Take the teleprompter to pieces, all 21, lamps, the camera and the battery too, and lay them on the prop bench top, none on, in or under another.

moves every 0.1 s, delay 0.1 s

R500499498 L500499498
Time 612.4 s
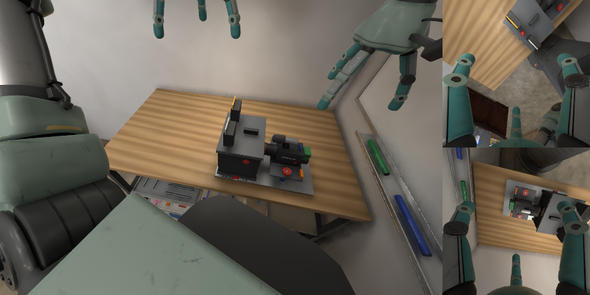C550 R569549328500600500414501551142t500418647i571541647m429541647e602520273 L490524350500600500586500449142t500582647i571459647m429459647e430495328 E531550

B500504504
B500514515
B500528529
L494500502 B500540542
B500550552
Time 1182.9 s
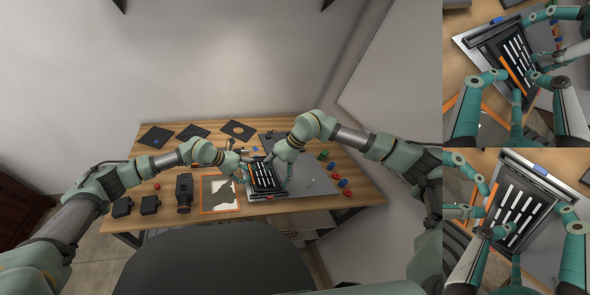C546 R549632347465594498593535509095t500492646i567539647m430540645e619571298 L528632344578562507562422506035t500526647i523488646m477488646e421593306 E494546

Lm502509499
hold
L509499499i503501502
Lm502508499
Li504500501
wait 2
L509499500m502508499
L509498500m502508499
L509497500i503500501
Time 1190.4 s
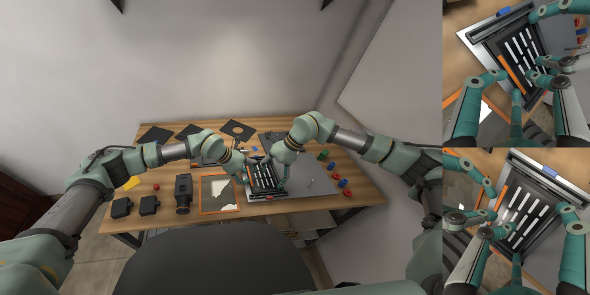C546 R545634347461592497592539508094t500492646i569540647m434539646e617574299 L526636344562578506578437507036t500526647i522487647m477487647e425586313 E494546

hold
R499501499
R499499499
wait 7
L498498499
L498499499
L499500499
hold
L500501498
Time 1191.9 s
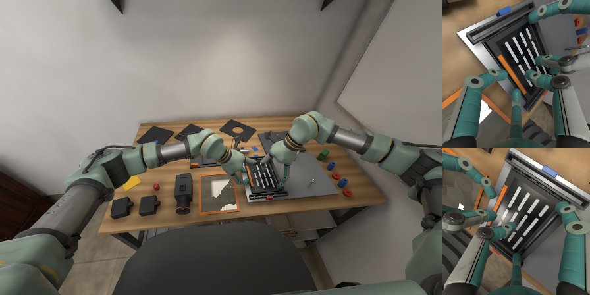C546 R545634347461592497592539508094t500492646i569540647m433539646e617574299 L526636344562578506578437507036t500526647i522487647m477487647e424586313 E494546

L500501498
L500501499
L500501499
L500502499
hold
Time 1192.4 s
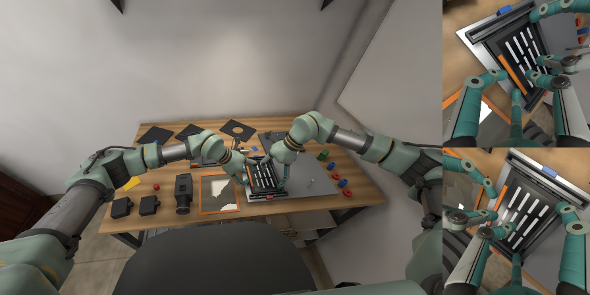C546 R545634347461592497592539508094t500492646i569540647m433539646e617574299 L526637344562578506578437507036t500526647i522487647m477487647e425586313 E494546

hold
L500500499
L500501499m501500500
L500501499
L500502499m501500500
L500502500500500499500
L500499499500500500500
Lm501499500
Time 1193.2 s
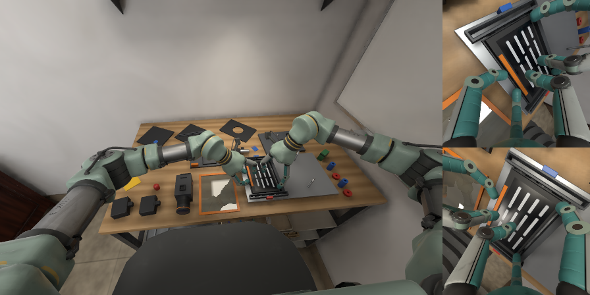C546 R545634347462592497592539508094t500492646i569540647m434540646e617574299 L526638344563578506577437507035t500526647i522487647m477488646e425587313 E494546

L500498499
hold
Li501500500m500499500
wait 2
L500499499500500499500
L501499500
R499500499
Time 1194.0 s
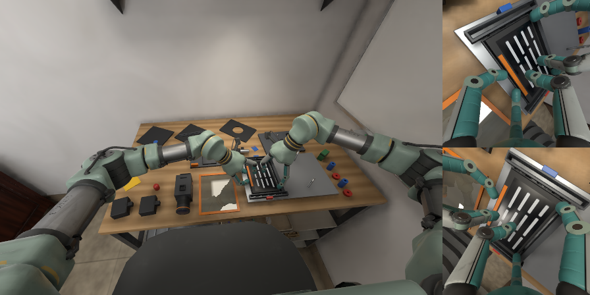C546 R545634347461592497592539508094t500492646i569540647m433540646e617574299 L526638344562578506578437507036t500526647i523487646m478487646e425587313 E494546

R499501499 L503499500
R500501499 L504500500
R500502499 L506500500
L507500500
R500502499500500501500 L508500500m500501501
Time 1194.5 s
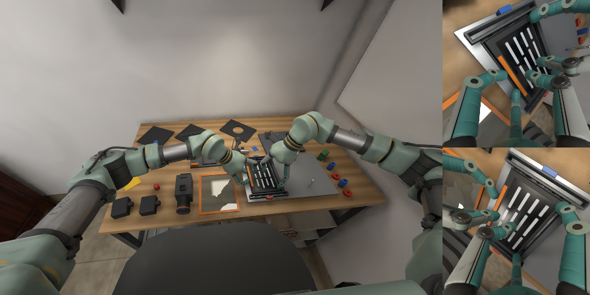C546 R545634347462592497592538508094t500492646i569540647m433540646e617574299 L527637344563578506577437508036t500526647i522486646m477486646e426587313 E494546

L508501500m500502501
R500503499 L509502500i502502501m500503501
Li502503501m500504501
R500503499500499501500 L509502500i502504501m500505501
hold
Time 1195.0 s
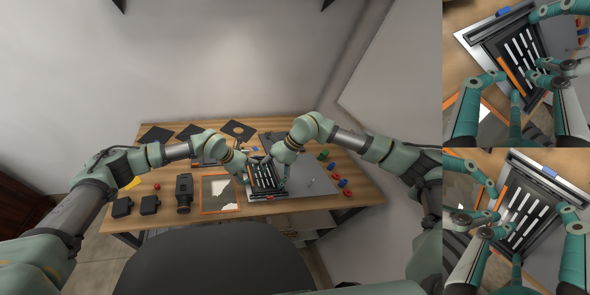C546 R546634347462592497592538508095t500492646i569540647m433540646e618574300 L528637345562578506578438508037t500526647i521484646m477484646e428586314 E494546

Li503505501m500506501
Li503506501m500507501
Lm500508501
Li504507501
Lm500509501
Li504507501m500509500
L509502500502500495500i504507501m500509500
L509502500502500492500i505508501m500510500
L509502500502500489500
L509502500502501488500
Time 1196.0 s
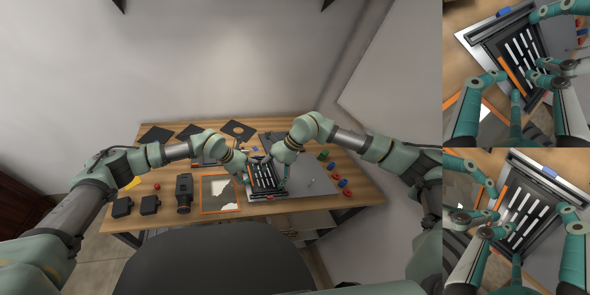C546 R546632346462592497592538509095t500492646i569540647m433540646e618572298 L528635344563577506577436508036t500526647i521485647m477485647e428585312 E494546

L509501500502501488500m500510500
L509501500503500488500i506508500
R501503499 L509500499503500489500i507508500m501510499
L509499499503500489500
R501504499 L509497499502500490500i507507500
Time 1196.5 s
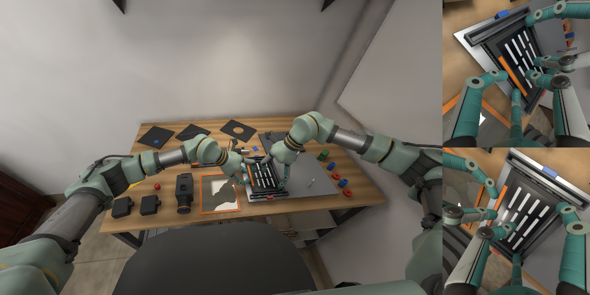C546 R546634348462592497592538509095t500492646i569541647m433540646e618574300 L527637345572569506568427507036t500526647i521487646m477486647e423593310 E494546

L509496499502500490500
R500506498 L509494500502500491500i506507501
R499508498 L509493500502500491500m500510499
R496509498 L510493500502500491500
R494510497 L510493500502500492500
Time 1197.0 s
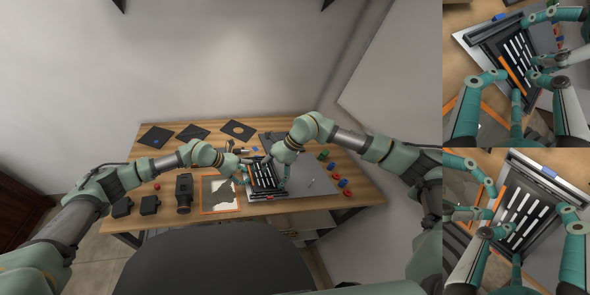C546 R546635348462592497592538509095t500492646i568540647m432540646e618574300 L527636345579561507561421506036t500526647i523487646m478487647e420597307 E494546

R493511497 L509495500501500493500
R492511496 L508495500501500494500m500508500
R491511496 L507496500501500495500i506504502
R489510496 L506498500501500495500m500506500
R488511496 L504499500501500495500i506501502
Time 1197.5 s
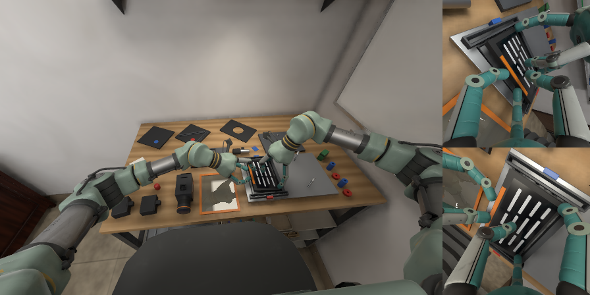C546 R545633347464593497593536509099t500492646i569544646m432544644e617572300 L527632344583555508555417506034t500526647i523491646m478490646e418598303 E494546

R488511495 L503500499501500495500m500504500
R488510494m503493503 L501499499501500495500i506500502m500503500
R487510494 L499499499i506499502
R486510494 L498499499501500496500i505498502m500502501
R486510494 L496499499501500496500m500500501
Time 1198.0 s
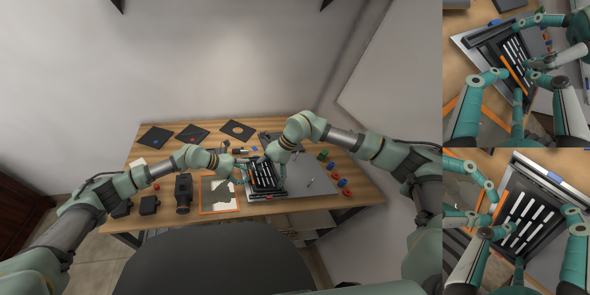C546 R542633346465594497593535509103t500492646i570547644m430550643e614572302 L526633344586551508551414505035t500526647i524490647m478491646e416600301 E494546

Li499499500m500496500
R489509494m504493503 Lm500495500
Li497497499
Li496498499m500498500
hold
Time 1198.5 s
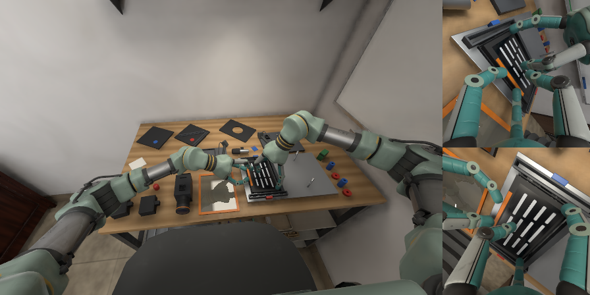C546 R540635348465594497593535509106t500492646i571548644m428552641e612575304 L524635345587548509548412504037t500526647i526488648m478488647e414604301 E494546

hold
hold
hold
L498499500
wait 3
R494509496500500506500
R494509496499500507500 L499500499500500501500
R495508496499500508500 L499500499499500502500
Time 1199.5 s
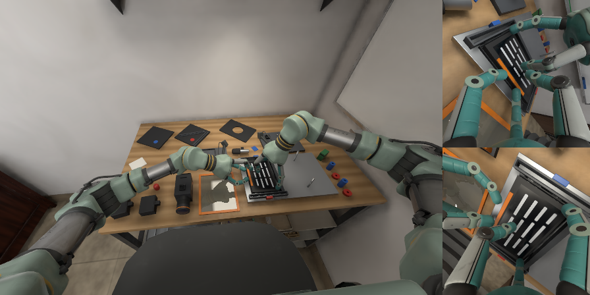C546 R539635347465593497593536509107t500492646i571548644m427553641e613575304 L524635345587548509548412504036t500526647i523487647m478487647e414604301 E494546

R496507496499500510500 L499500499499500504500
R497506495499500511500 L499501499499500506500
R498506496499500513500 L499502499499501507500
R498505496499500515500 L500502499499501509500
R499504496499500516500 L500501499499500509500
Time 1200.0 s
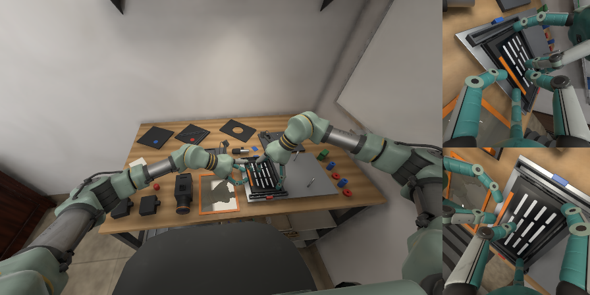C546 R540634347458591496590542508106t500492646i571547644m427552641e614575301 L524636345584554508554416505036t500526647i523487647m478487647e415602302 E494546

R498504496499500516500 L500501499499500510500
R498503496499500516500 L500501499499500509500
R497504496500500514500 L500501500500500508500
R497504496500500512500 L500501500500500506500
R496505496501501510500 L500500500500500505500
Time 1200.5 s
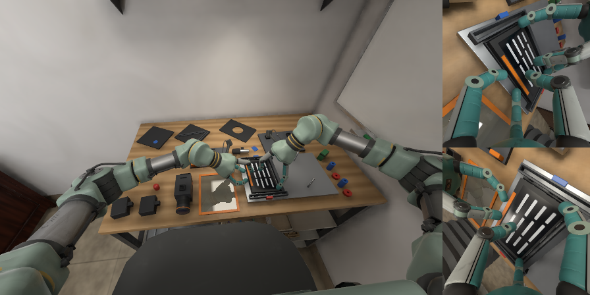C546 R541633347445583493583555508104t500492646i571542645m427550641e617577297 L524637345577563507563423506036t500526647i523487647m478487647e417596306 E494546

R495505496501501508500
R495506496501502507500m505494503
L499499499
L499499499
hold
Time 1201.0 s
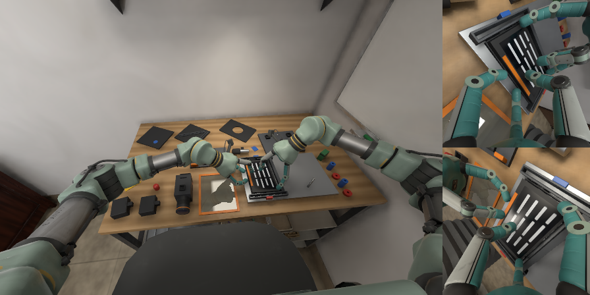C546 R542632347441580493580559508104t500492646i571541646m426551640e618578296 L524637345575566507566425506036t500526647i523487647m478487647e418594307 E494546

R494506495
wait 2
L500498499
L501498499
L502498499
L502499499
L503499499
L503499499
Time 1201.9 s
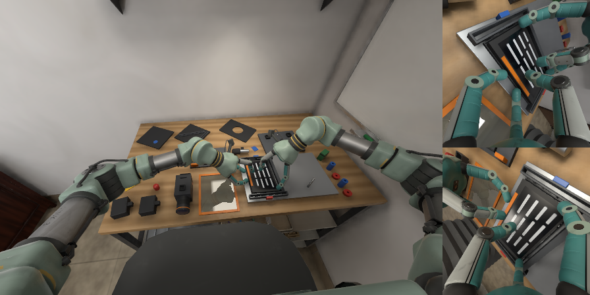C546 R542632347441580493580560508104t500492646i571541646m426551640e618578296 L525637345575566507566425506036t500526647i523487647m478487647e419594308 E494546

L503499499
L503499498
L504499498500500500500
L504499499
L504499499i500502499m499501500
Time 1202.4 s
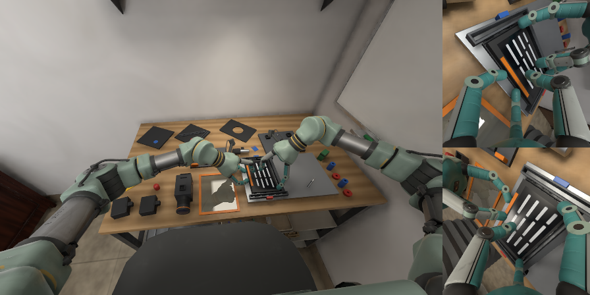C546 R542632347441580492580560508104t500492646i571541646m426551640e619578296 L525637345574566507566425506036t500526647i523486647m478486647e420594308 E494546

L504499499500500500500m499502500
hold
Lm499503500
hold
Li499503500
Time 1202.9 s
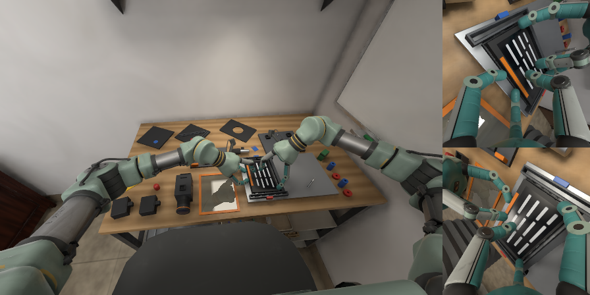C546 R542632347441580493580560508104t500492646i571541646m426551640e619578296 L526637345574567507567426506037t500526647i523486646m478485646e420594308 E494546

Lm498504501
R497506496 L503498498500500498500i499504500
R499507496 L504496498501500497500m498505501
R501506496 L505495498501500495500
R502506495 L505494497501500495500
R502505496 L505493497501500494500m497506500
R503504497 L504493498501500494500i500504499m497507500
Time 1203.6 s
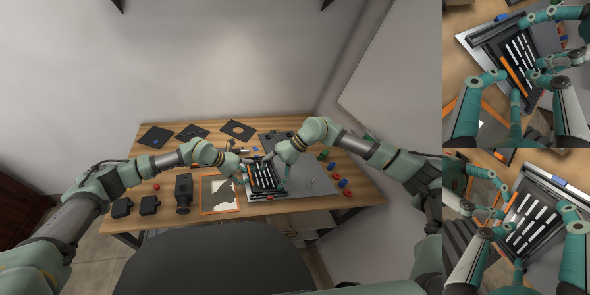C546 R543632347440580493580560508102t500492646i571539646m427548641e620578295 L526636345576565507564424506036t500526647i523486647m478485647e420595308 E494546

R503504497 L504494498500500494500
R504504497 L504494498500500495500m497507500
R505504497 L504494498500500495500i500503500m497507500
R505504497m504498502 L504493498501500495500
R505503498m503498502 L504494498501500494500
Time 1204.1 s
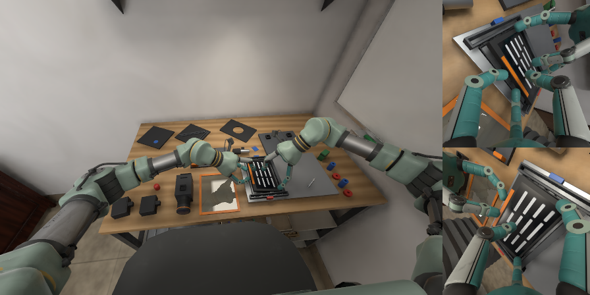C546 R545632347439579493579561508100t500492646i572537646m428545642e621578294 L526634345580560508560420506035t500526647i522489646m478487646e419597306 E494546

R504503498i496503501 L504494498501500494500m497506501
L504495498501500495500i500500501
L504494498500500495500m497505501
L505494498500500495500i501499501
L506495498500500495500i501498501m497504501
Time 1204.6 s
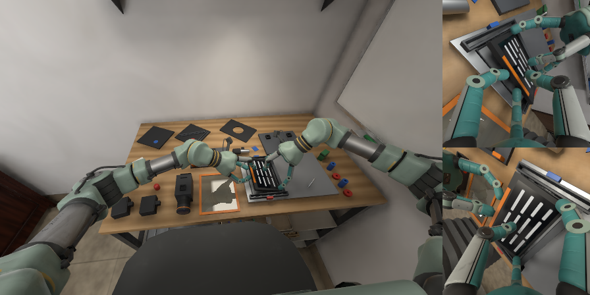C546 R546633347439579494578562508099t500492646i572536647m428543643e622578293 L526632345583555508555416505034t500526647i522490647m478488647e417598305 E494546

L506495498500500495500
L506496498501500495500i501497501
L505497498i502497500m496503501
L505498498i502497500
Li502497500
